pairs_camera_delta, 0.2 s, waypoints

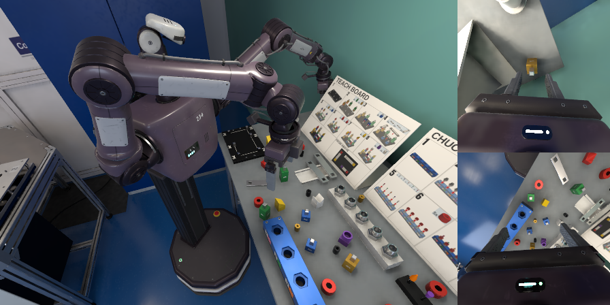R 144 51 597, 11 74 66, 56 -59 58, 110. L 497 -273 1145, 24 76 61, 34 -65 68, 48. Base. Camera 707, -11 -74 -66

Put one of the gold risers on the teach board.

R: position x=+0 y=+0 z=+0 rotation rx=+0.0 ry=+0.0 rz=+0.0 | L: position x=+5 y=+14 z=+7 rotation rx=+0.0 ry=-0.1 rz=-0.1 | base forward=+0 left=+0 turn_left=+0.0
